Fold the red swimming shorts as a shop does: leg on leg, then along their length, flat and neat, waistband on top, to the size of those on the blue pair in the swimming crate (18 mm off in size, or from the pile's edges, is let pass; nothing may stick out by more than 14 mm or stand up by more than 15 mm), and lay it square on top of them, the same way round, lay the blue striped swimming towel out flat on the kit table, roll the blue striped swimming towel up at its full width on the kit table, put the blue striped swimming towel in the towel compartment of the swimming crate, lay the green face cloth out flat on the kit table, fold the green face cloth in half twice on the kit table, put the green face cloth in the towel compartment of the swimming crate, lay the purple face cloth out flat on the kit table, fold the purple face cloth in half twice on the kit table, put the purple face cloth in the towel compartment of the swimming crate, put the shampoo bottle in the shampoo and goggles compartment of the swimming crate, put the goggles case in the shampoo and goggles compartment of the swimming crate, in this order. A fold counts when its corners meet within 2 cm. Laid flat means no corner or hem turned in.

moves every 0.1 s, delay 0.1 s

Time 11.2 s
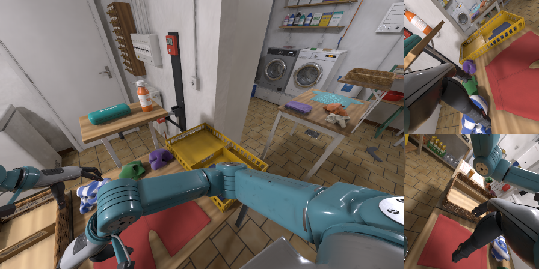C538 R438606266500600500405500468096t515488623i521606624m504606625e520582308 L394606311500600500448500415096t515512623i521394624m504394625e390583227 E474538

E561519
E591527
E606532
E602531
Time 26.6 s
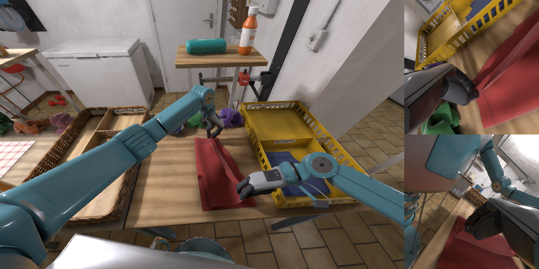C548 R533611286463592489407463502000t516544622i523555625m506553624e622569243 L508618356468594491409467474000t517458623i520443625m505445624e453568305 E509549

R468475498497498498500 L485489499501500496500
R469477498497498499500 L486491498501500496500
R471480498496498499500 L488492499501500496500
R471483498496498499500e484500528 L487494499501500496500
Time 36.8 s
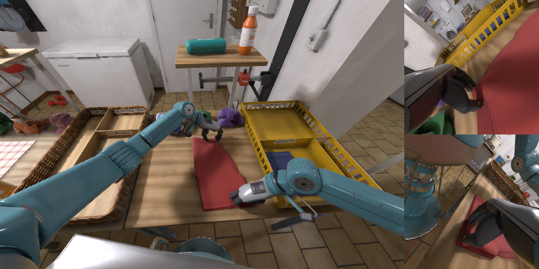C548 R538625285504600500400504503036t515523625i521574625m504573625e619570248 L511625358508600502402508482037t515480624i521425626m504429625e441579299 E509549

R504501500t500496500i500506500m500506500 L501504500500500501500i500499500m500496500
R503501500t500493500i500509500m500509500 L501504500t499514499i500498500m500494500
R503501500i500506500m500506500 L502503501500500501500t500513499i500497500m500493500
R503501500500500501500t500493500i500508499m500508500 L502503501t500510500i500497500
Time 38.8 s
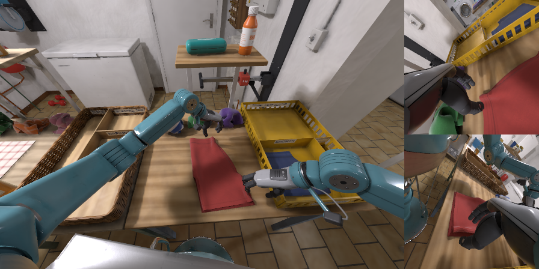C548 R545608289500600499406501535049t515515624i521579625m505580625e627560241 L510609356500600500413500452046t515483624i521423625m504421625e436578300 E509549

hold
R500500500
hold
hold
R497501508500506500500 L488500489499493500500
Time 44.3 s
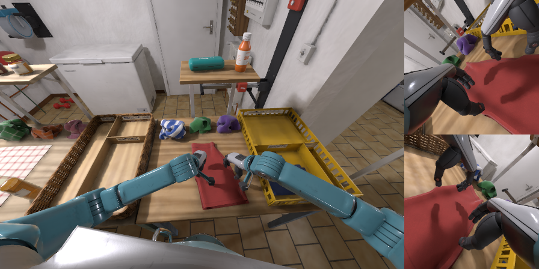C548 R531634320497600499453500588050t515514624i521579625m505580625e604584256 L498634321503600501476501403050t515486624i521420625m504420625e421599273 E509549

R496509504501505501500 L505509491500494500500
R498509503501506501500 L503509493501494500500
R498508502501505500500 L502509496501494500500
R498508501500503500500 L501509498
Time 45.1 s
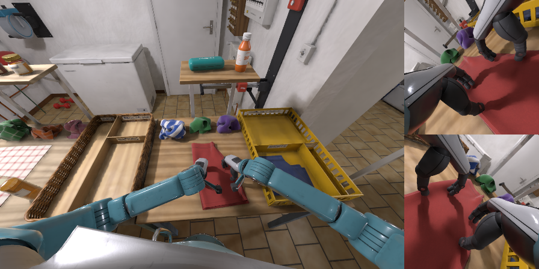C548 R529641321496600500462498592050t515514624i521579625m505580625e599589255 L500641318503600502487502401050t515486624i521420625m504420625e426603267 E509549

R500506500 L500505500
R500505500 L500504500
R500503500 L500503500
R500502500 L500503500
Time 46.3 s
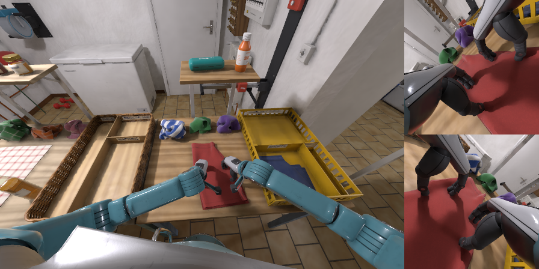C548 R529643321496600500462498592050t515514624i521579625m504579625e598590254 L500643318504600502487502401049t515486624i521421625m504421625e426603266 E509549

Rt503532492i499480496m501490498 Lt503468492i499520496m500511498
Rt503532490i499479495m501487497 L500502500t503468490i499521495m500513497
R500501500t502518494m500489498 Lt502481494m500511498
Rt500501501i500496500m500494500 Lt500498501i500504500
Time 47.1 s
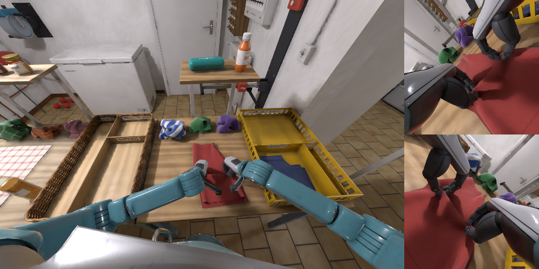C548 R529644321496600500462498592008t516540621i520560623m504565624e598590254 L500644318504600502487502401006t516460621i520440623m504436623e426603266 E509549

Rt499485503i501509502m500505501 Lt499516503i501491502m500494502
Rt499488502i500508501m500505501 Lt500513502i500493501m500495502
Rt499491501 Lt500510501i500495501m500496501
Rt499493501m499503501 Lt500508501i500496501
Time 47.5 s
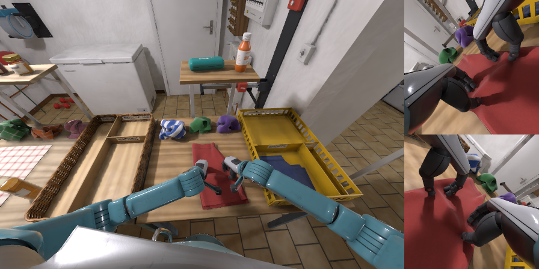C548 R529643322496600500462498592030t515525624i521570625m504570625e598590254 L500644318504600502487502401030t515475624i521430625m504431625e426603266 E509549

Rt499500500i500499500m500498500 Lt500500501i500501500m500501500
Rt500506499i500497499m500499499 Lt500493499i500504499
Rt501518496i500490498m500495499 Lt501481495i500512497m500506498
Rt503528491i499484495m500492497 Lt503471490i499518494m500509497
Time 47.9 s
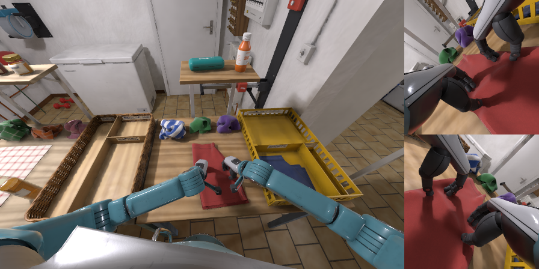C548 R529643322496600500462498592028t515526624i521569625m504569625e598590255 L500643318504600502487502401028t515474624i521431625m504431625e426603267 E509549

Rt504532486i499480493m500489496 Lt503470488i499520493m500511496
Rt503525487i499483493m500489496 Lt503475488i499517493m500510497
Rt503520490i500484494m500492498 Li500516494m500508498
Rt503521489i500482493m501492498 Lt503477488i500518493m500507498
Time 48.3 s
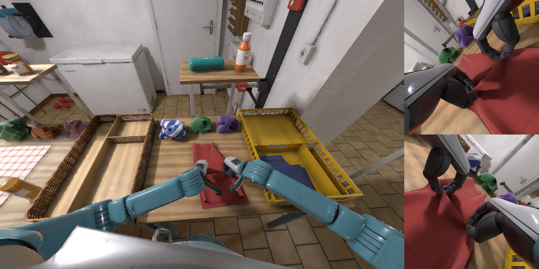C548 R529644321496600500462498592000t516545619i520559622m504561622e598590254 L500644318504600502487502401000t517455619i520442622m504442622e426603266 E509549

Rt503523487i500481492m501491497 Lt503476487i499520492m501508498
Rt503524486i499479491m501490496 Lt503475486i498521491m501508497
Rt503525486m500490496 Lt503474486i499523490m501509497
Ri499478491m500490496 Lt504474485
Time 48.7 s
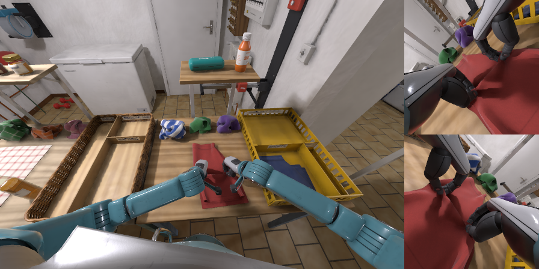C548 R529644321496600500462498592000t517546619i520559623m505559623e598590254 L500644318504600502487502401000t516454620i516441623m504444622e426603266 E509549

Rt504526486i500477490m500489496 Li503524490
Rt503526485 Lt503473484i500525489m500510496
Rt502527484m500488495
Rt504528484i499476489 Lt502471484i498525488
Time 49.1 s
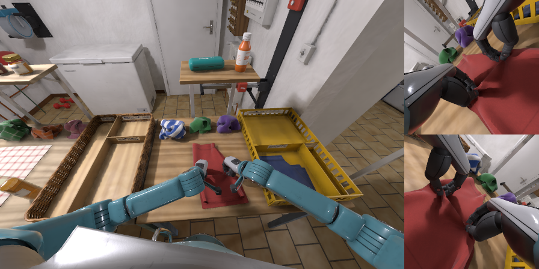C548 R529644321496600500462498592000t516546620i520559624m504558624e598590254 L500644318504600502487502401000t519455621i522442625m505446623e426603266 E509549

Lt501470483i497526488m500509496
Rm501488495 Li497526487
Ri500475488 Lt501470482i497527487m500510495
Rt505529483m502487494
Ri499474488 Lt502469481i498528486
hold
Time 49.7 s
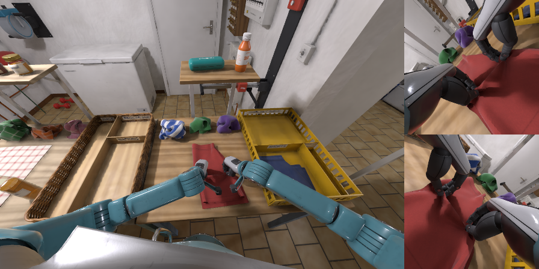C548 R529644321496600500462498592000t517546621i521559625m504558625e598590254 L500644318504600502487502401000t519455621i521442625m505448623e426603266 E509549

R500500500 L499500500
R500496500 L499496499
R500491499t503530482 L499491499
R500487500 L500487500m500509495
R501486500 L500486501
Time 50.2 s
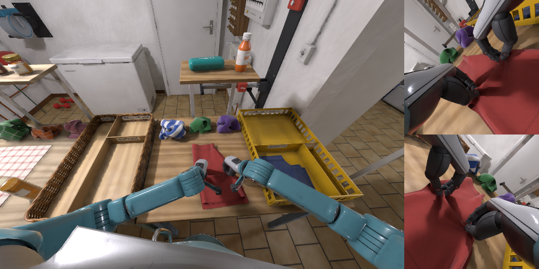C548 R529642321496600500462498592000t518546621i523558625m505557625e599590254 L500642317504600502487502401000t519454621i521442626m505449623e426603266 E509549

R501486500m499487493 L500487500
R501487500 L499487500t502469481i498529486e499497506
R500486500 L499486500
R501487501m501487494 L499487500
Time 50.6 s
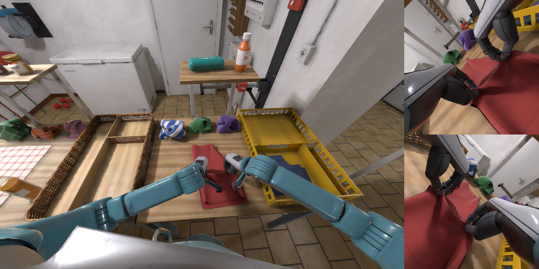C548 R529635321496600500462498592000t518546621i523558625m503557624e600588256 L499635318504600502487502401000t519454622i521442626m503451622e426602269 E509549

R501492500 L500492500t502468481i498529485m501507496
R500498500i497474487
Rt503531482
Lt502468480
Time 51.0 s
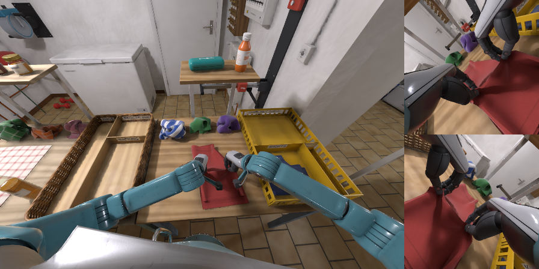C548 R529633321496600500462498592000t517546621i522559625m503556625e601587256 L499633318504600502487502401000t519454622i521442626m503451622e426602269 E509549

Ri499473487
Rt504531481m502487493
R500501500i499472486 L500501500
R500507500 L500507500
R500513500 L500513500
R500515499 L500515500
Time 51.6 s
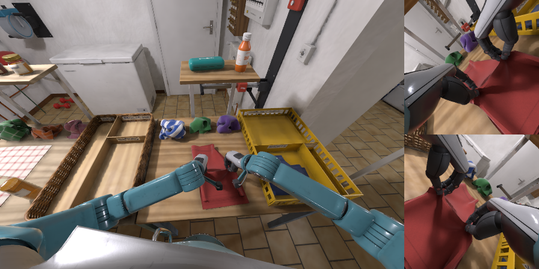C548 R529634321496600500462498592000t517546622i522559625m503556625e600588256 L499634318504600502487502401000t519454622i522442626m503452622e426602269 E509549

R500514500 L500515500
R500513500 L500513500
R500512500 L500511500
R499509500 L500509500
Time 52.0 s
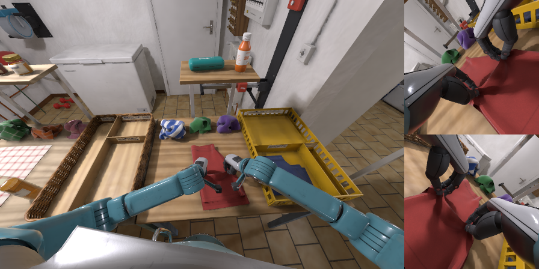C548 R529640321496600500462498592000t517546622i522559625m504556625e599589255 L499640318503600502487502401000t519454622i522442626m503452622e426603267 E509549

R499506500 L501507500t501468481m502506497
R500504500t502522489i498479491m501491496 Lt500478488i498522490m501502499
Rt499504498i499490497m501498498 L500502500t497495498i499511496m501496502
R500501500t498485502i500504500m500508500 L500502500t496514502i500497499m500486503
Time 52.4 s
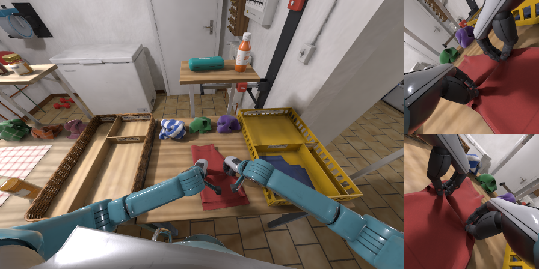C548 R529643321496600500462498592000t517546622i521559625m504556625e598590254 L500643318504600502487502401000t520454622i522442626m504451622e426603267 E509549

R499501500t498489503i501500500m500503500 L500502500t495510502i500501499m500492502
Rt498483502i500507500m500508501 Lt495516502i500495499m500488501
R499501500t500485501i500511500m500510500 L500501500t497519501i500489501m500489501
R500501500t500483500i500514500m500513500 Lt498524499i500485500m500485500
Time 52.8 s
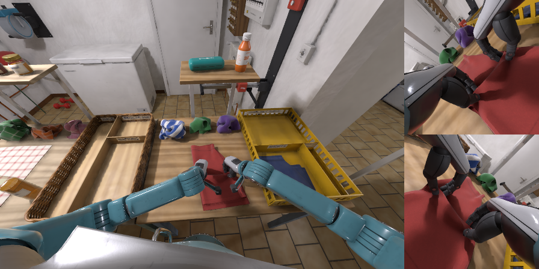C548 R529643321496600500462498592013t515533624i522560625m504561625e598590254 L500643318504600502487502401010t515465624i521441625m504440625e426603266 E509549

Rt500486499i500510500 Lt499521498m500489500
Rt500490499 Lt500515498i500494500m500492500
Rm500503500 Lt500508499m500495500
Rt500497500 Lt501493501i499505500m500502500
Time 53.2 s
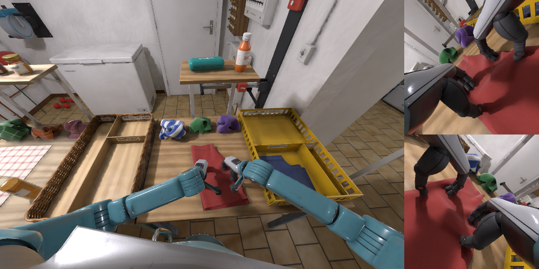C548 R529643321496600500462498592042t515516624i521574625m504573625e598590254 L500643318504600502487502401048t514489623i521427625m504426625e426603266 E509549

Rt500499500 Lt503473498i499515497m500509498
Rt500505501i500498500m500499500 Lt504459491i499523493m501514496
Rt501514499i499493499m500496499 Lt504463488i499521492m501513496
Rt501521497i499489498m500494499 Lt502480493i500512496m500511498
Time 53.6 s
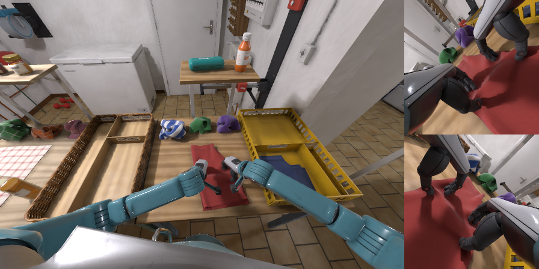C548 R529643321496600500462498592044t515515624i521574625m504575625e598590254 L500643318504600502487502401016t516468621i520441622m504433623e426603266 E509549

Rt501519497i499489498m500494499 Lt501493498i500506499m500506500
Rt501506499i500498500m500499500 Lt500502502i500500501m500497502
Rt500488502i501511501m500507501 Lt499519506i500486503m500484504
Rt499479503i501518502m500512501 L501501500t499529506i501475504m500479504
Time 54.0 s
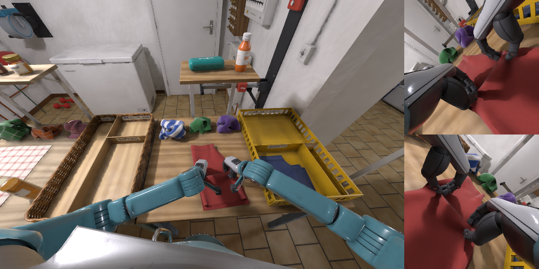C548 R529643321496600500462498592018t516533622i520564624m504569624e598590254 L500643318504600502487502401001t516458619i520444622m505440622e426603266 E509549

Rt499481502i500515501m500510501 Lt499527504i501477503m500482502
Rt499488501 L500500500m500489500
Rt500493500i500503500m500503500 Lt500510500i500494500m499493500
Rt500495500m500502500 Lt500507500m499496500
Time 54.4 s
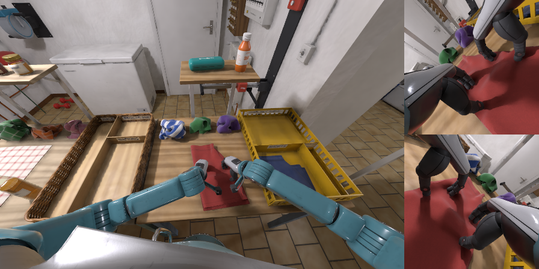C548 R529643321496600500462498592051t515514624i521580625m504580625e598590254 L500643318504600502487502401049t515485624i521420626m505420625e426603266 E509549

Li500499500m499497500
Li500501500m500498500
Rt500496500i500503500m501504501 Lt500505500i500497500m500495500
Rt500491500i500507500m501509501 Lt500509499i500494499m500492500
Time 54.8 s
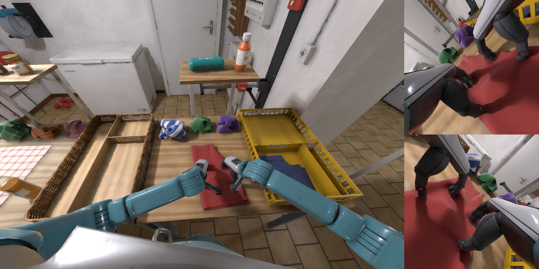C548 R529643321496600500462498592056t515510624i521581625m504582625e598590254 L500643318504600502487502401059t515491624i521418626m504416625e426603266 E509549

R500501500t500491500m500510500 Lm500492500
Lt500506499
Rm500505499 Li500499500m501497500
Rt500499500i500498500m500502500 Lt500500501i500502501
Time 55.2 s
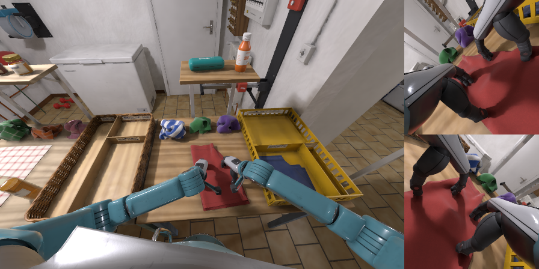C548 R529643321496600500462498592073t515502624i521588625m504591625e598590254 L500643318504600502487502401074t515499623i521412625m504408625e426603266 E509549

R500500500t500510500i500493500m500496500 Lt500490501i500507500m500503500
R500498501500497500500t501525499i500485500m500491500 L499498501499503500500t501477500i500514500m500508500
R502495502500493500500t502539494i499477497m500485498e507491507 L498496502499506500500t502464496i499522497m500513499
R504492505500492500500t503538490i499475494m500483497e509487510 L496492504499508500500t503461491i499525495m500517498
R505488506499492500500t502524492i500482495m500486498 L495488505500508500500t502474492i500518495m500514498
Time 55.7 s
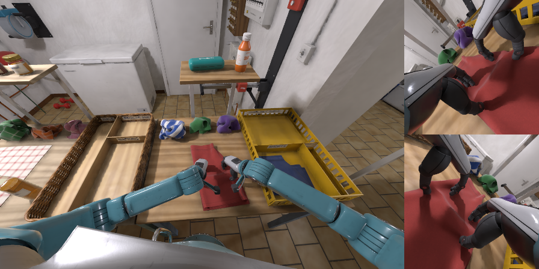C548 R529642322496600500457498590038t516525623i521572625m504582625e599589255 L499643318503600501483501402041t516478624i521427625m504415625e425603267 E509549

R507483508499492500500t500503499i500497500m500495500 L493482507500508500500t500495498i500503499m500506499
R508479510499492499500t498484506i500510504m500501502 L490479508499508500500t498515505i500490503m500500501e485489515
R510476511499492499500t498470507i500522504m500510502 L489476510499508500500t498530507i500479504m500492502e484487517
R510475511499492500500t498473505i501519503m500509502 L489475510499507500500t498527505i501481503
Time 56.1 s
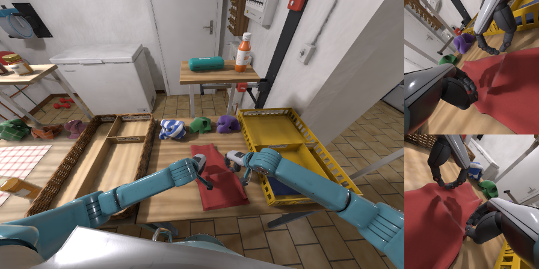C548 R532634326497600498446500584017t516536621i520564624m504572624e604581261 L495634321503600500470501405018t516464621i520435623m504427624e417598274 E509549

R507483508 L493483507500505500500
L497494502500502500500
R500500500500500500500
hold
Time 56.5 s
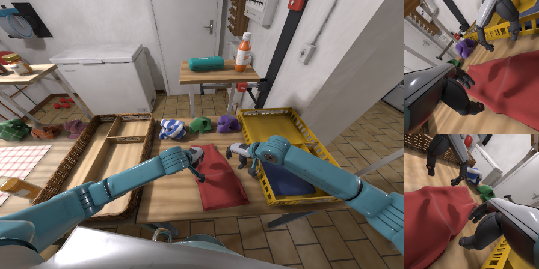C548 R535629328497600498441500581051t515514624i521580626m504580625e606577263 L493629323503600499464501407051t515486624i521420625m504420625e415595276 E509549

B500499501
B501493510
B504482527
B507471545
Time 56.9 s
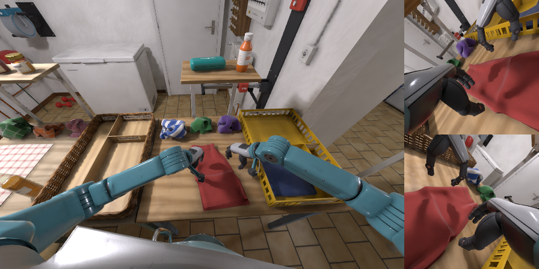C548 R535629328497600498441500581052t515513624i521580626m504580625e606578262 L493629323504600499464501407052t515487624i521420625m504420625e415596277 E509549

B509463556
B510460560
B509462556
B507469546
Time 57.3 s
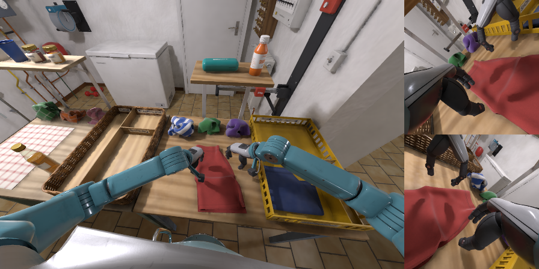C548 R535629328497600498441500581052t515513624i521580626m504580625e604578260 L493629323504600499464500407052t515487624i521420625m504420625e414596278 E509549

R499500500 B504480530
B501493512
hold
hold
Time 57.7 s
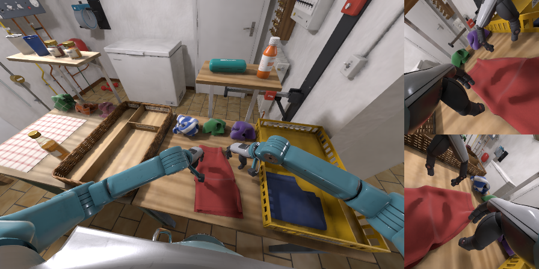C548 R535629328497600498441500581052t515513624i521580626m504580625e606578263 L493629323503600499464500407052t515487624i521420625m504420625e415595276 E509549

hold
hold
hold
hold
